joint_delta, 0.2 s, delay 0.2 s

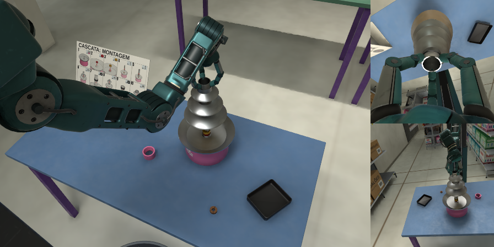R joints 18 38 85 31 -97 137, 589 -108 1107, -1 -1 -100, -80 -59 1, 36, tips 0 -27 151, 22 13 151, -23 13 151. Torso joints 836. Camera -120 -413 1781, 57 32 -75, 42 -91 -7

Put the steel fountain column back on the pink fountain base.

R509493432549504368486t500526487i471482481m530478479
